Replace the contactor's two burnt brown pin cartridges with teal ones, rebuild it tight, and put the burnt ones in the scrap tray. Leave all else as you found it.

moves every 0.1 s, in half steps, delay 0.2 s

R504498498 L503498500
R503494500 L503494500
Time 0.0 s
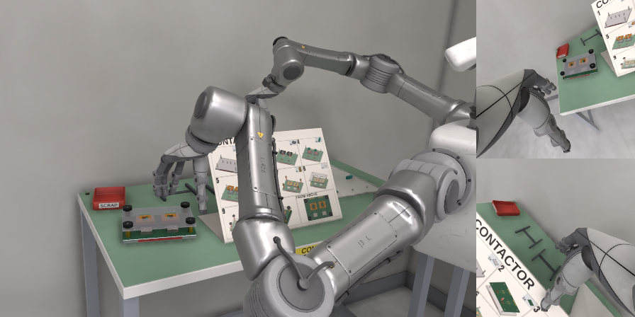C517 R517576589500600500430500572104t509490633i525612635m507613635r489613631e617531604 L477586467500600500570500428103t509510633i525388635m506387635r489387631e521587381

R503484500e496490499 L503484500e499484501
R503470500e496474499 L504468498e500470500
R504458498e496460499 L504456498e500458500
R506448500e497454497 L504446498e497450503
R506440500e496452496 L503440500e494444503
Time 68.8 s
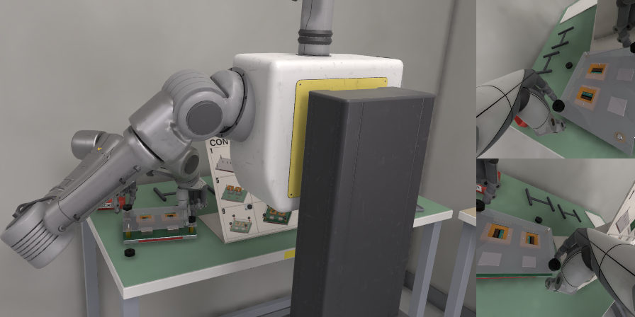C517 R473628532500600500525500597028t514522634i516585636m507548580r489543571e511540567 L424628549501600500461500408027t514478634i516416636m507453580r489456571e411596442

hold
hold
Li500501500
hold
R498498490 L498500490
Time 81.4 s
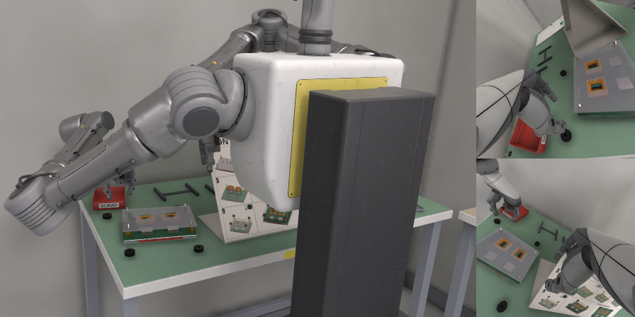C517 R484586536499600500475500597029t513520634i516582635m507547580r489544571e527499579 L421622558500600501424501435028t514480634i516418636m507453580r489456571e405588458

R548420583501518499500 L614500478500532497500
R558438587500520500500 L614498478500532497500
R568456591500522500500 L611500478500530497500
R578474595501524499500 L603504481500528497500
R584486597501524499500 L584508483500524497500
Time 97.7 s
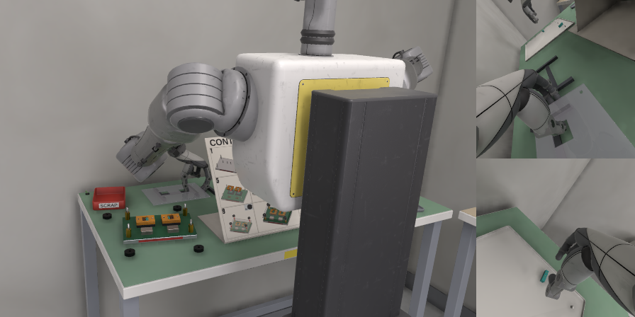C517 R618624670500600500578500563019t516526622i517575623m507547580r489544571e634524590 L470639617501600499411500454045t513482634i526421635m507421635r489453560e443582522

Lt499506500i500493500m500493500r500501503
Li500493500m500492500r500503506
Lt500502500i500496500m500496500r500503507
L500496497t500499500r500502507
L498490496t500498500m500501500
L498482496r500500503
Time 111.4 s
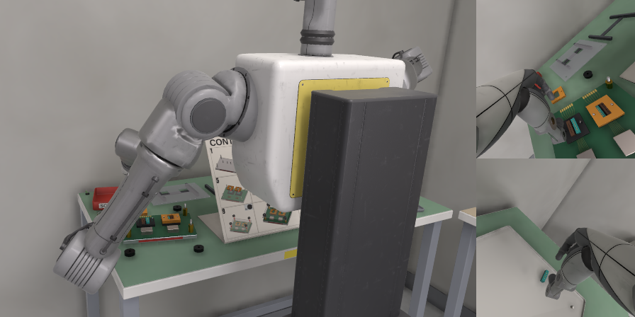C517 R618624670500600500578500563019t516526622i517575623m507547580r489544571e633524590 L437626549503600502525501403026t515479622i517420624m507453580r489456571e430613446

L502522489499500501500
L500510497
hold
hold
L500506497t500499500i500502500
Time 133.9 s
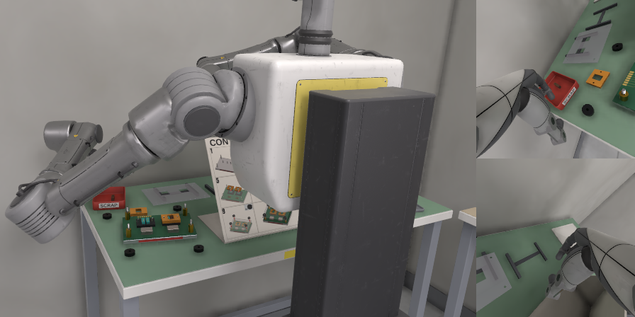C517 R496591602499600500557500582021t516525622i517576624m507547580r489543571e560510598 L396625564500600500480500402028t515480622i516418624m507453580r489457571e407591455

R623500562499548499500 L601508523499462501500
R623500562500548500500 L601512523499462501500
R621500561501548499500 L590520521500468500500
R620498559501550499500 L571532514500474500500
R618498558500550497500 L547538508500482500500
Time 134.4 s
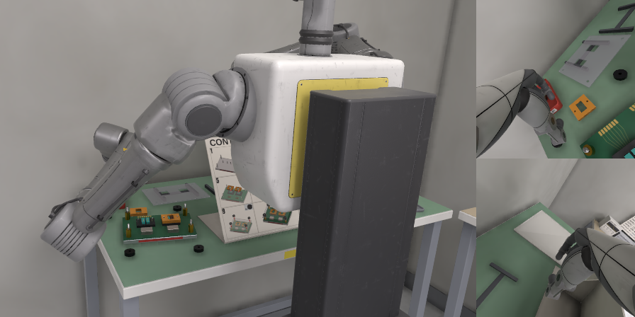C517 R530590620499600500589501547021t516525622i517576624m507547580r489543571e584508601 L422628570500600500514500401028t515480622i516418624m507453580r489457571e420604461

R618496558499548499500 L524536503
R617498557500546500500 L508526500
R612498553501546499500 L503514497
R606506544501544499500
R602518535501544499500
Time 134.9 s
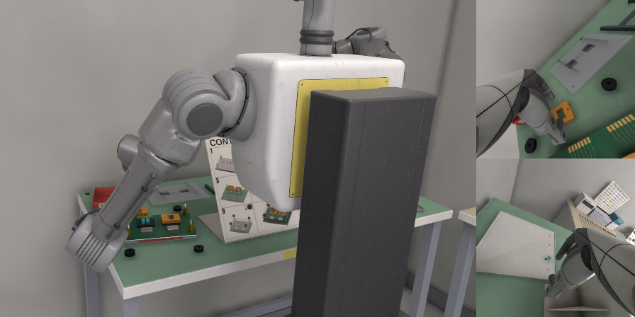C517 R560590636499600500600501505021t516525622i517576624m507547580r489543571e605510599 L430636572500600500524500403028t515480622i516418624m507453580r489457571e430612463

R594536519501544499500
R581552501501544499500 L499498499
R566570482500542500500e521536498 L499498499500498500500
R551586466500538500500
R538590453500532500500
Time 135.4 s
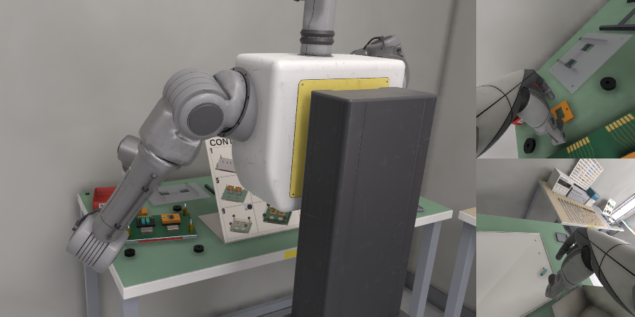C517 R585599641500600500594500465021t516525622i517576624m507547580r489543571e617516597 L430636572500600500524500403028t515480622i516418624m507453580r489457571e430612463

R528590447500528500500
R517574453500522500500
R510552466500514500500
R506528479501508501500
hold
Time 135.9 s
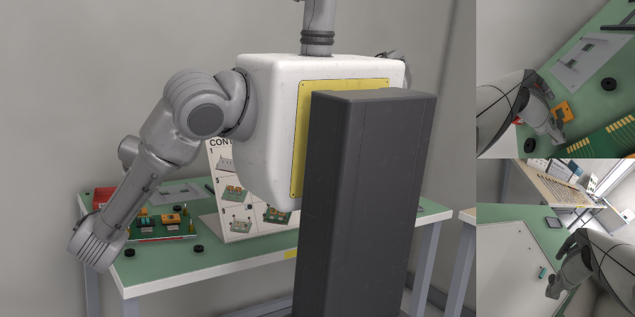C517 R593621631500600500582500443021t516525622i517576624m507547580r489543571e622526596 L430636572500600500525500403028t515480622i516418624m507453580r489457571e431612463

R500500494
hold
hold
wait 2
R497496494
hold
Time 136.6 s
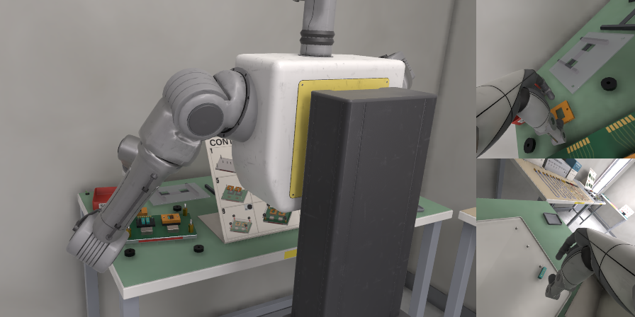C517 R593624629500600500581500441021t516525622i517576624m507547580r489543571e623528595 L430636572500600500525500403028t515480622i516418624m507453580r489457571e431612463

R496496496
hold
hold
R500498497 L500510497500502500500
L500522497500504500500
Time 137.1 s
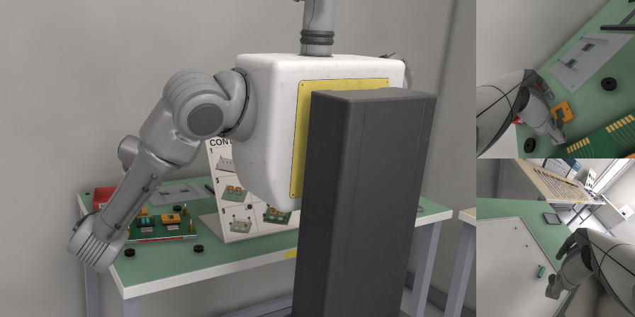C517 R593624629500600500581500441021t516525622i517576624m507547580r489543571e623528595 L430636572500600500525500403028t515480622i516418624m507453580r489457571e431612463

L500528497
L498526496
L500516497
hold
L499498499
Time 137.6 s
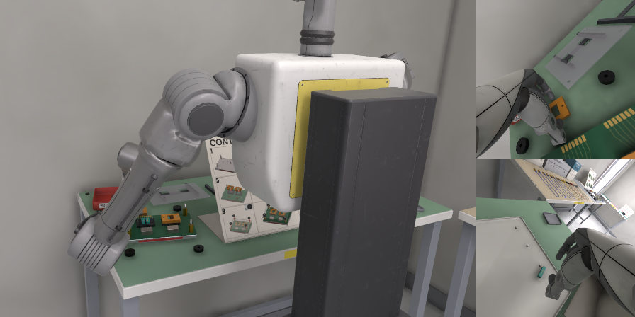C517 R593624629500600500581500441021t516525622i517576624m507547580r489543571e623528595 L430642572500600500523499403028t515480622i516418624m507453580r489457571e431613462

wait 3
Lt501496500i501504500
Lt501494500i501505500
Li501505500
Lt500501500i500501500
Lt500497499i500504498m500500499
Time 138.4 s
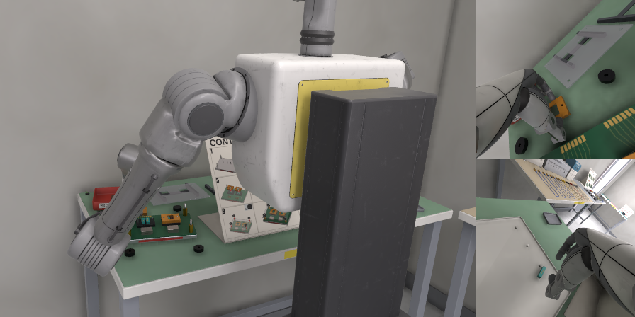C517 R593624629500600500581500441021t516525622i517576624m507547580r489543571e623528595 L430642572500600500523500403023t515477622i517422624m507453580r489457571e432613462

Lt500496499i500505498m500500497r500499497
L500498497t500495499m500500496r500500497
L500496497t500495499r500500497
Li500504500m500500497r500499497
L499496499t500495499r500499498
L499496499501500499500t500495499m500500498
L500496497503500494500t500494499i501505499r500500499
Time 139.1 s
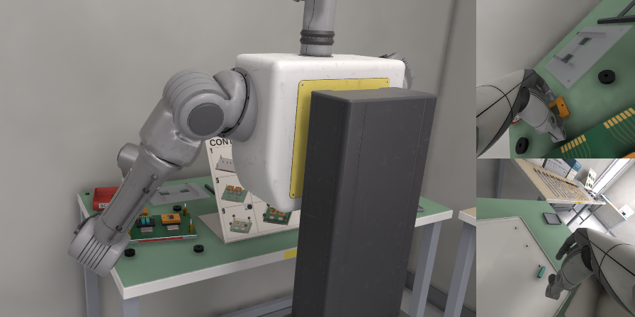C517 R593624629500600500581500441021t516525622i517576624m507547580r489543571e623528595 L430642572500600500523500403022t515476622i517424623m507453576r489456567e432613462

L498496496504500493500
L498494496504500493500t500493499i501507498m500499498r500499498
L498494496503500494500t500492499i501508498r500499498
L498492496501500493500t500491498i501509497m500500497r500499498
L497486497t500490498i501510497m500500497r500499498
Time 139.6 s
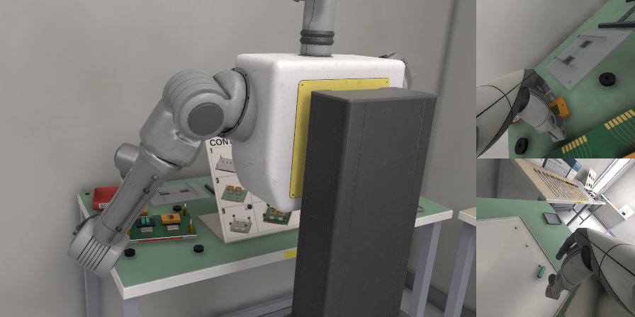C517 R593624629500600500581500441021t516525622i517576624m507547580r489543571e623528595 L430641572504600502523501403021t515476622i517423624m507453574r489455565e431613461

L499476499t501489497i502511496r500499498
L500476497t501489497m500499498r500499498
Lt501489497m500499498
Lt500489497r500500499
Lt500489498
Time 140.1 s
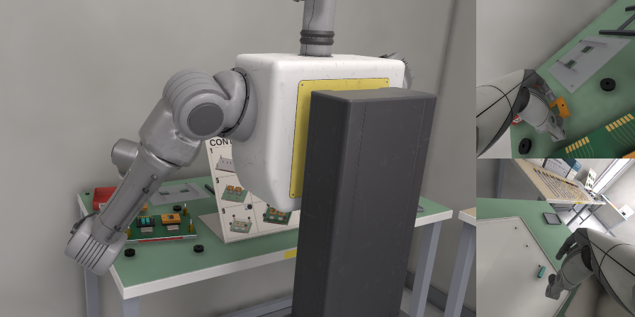C517 R593624629500600500581500441021t516525622i517576624m507547580r489543571e623528595 L430637572508600503523501403021t515476622i518423624m507452569r489453562e430612461

Lt500489498r500500499
L500490497t500489498
L500474494t501489497
L505458483501500499500t501489497
L513448463t501489497
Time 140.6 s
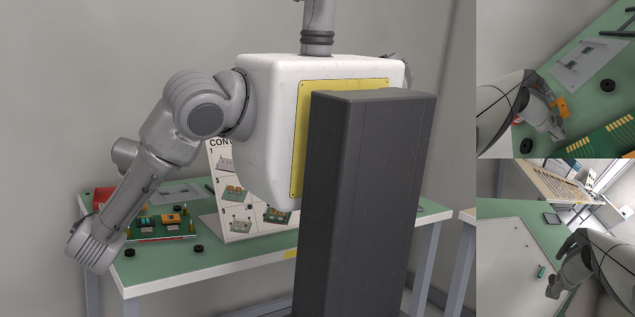C517 R593624629500600500581500441021t516525622i517576624m507547580r489543571e623528595 L430636572507600503523501403022t515476623i518424624m507451568r489453560e430612461

L519454444501500499500t501489497
L524468433501500496500t501489497
L524486430t501489497
L523496434500500497500t501489497
L523506434500500497500t501489497
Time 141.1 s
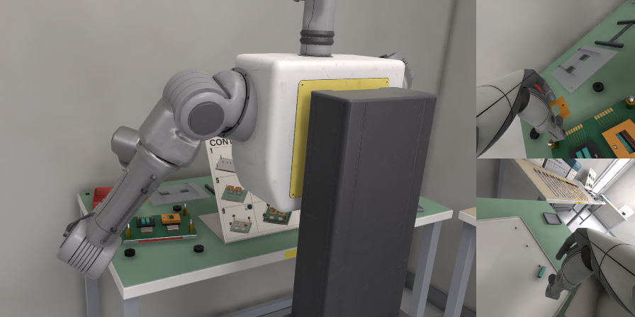C517 R593624629500600500581500441021t516525622i517576624m507547580r489543571e623528595 L434626562509600504524502403022t515475622i518423624m507451568r489453560e428612455

L526514428501500496500t501489497
L523522437t501489497
L516528460t501489497
L507524484t501489497
hold
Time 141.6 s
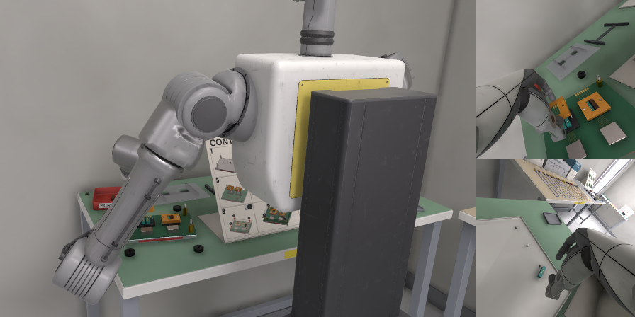C517 R593624629500600500581500441021t516525622i517576624m507547580r489543571e623528595 L440628545511599506524503403022t515475622i518423624m507451568r489453560e433615438

L499504499
hold
hold
L500498497503500503500
L499504499506498508500
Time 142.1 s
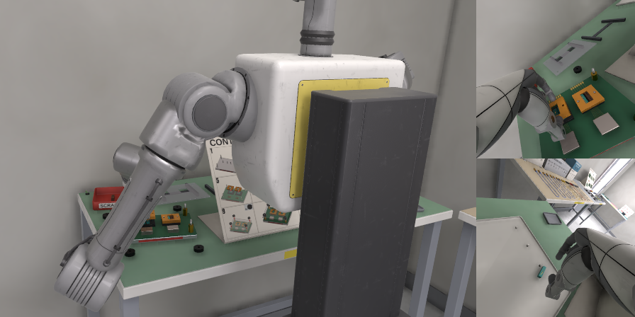C517 R593624629500600500581500441021t516525622i517576624m507547580r489543571e623528595 L441631544511599505524502403022t515475622i518423624m507451568r489453560e435615435

L499506499506500508500
L500506497
L500504497501500501500
L500506497
L500506497
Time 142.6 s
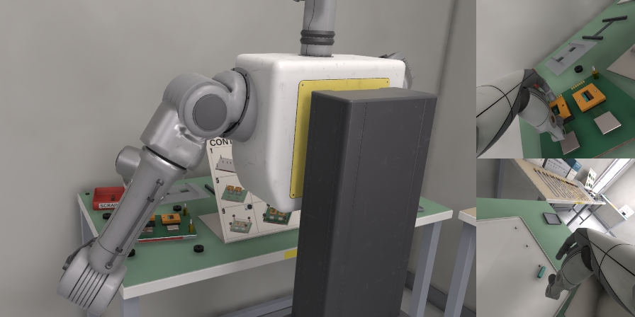C517 R593624629500600500581500441021t516525622i517576624m507547580r489543571e623528595 L441632544507599508524506403022t515475622i518423624m507451568r489453560e436616433

L499508499
L497510497
L497512497
L497512497
hold
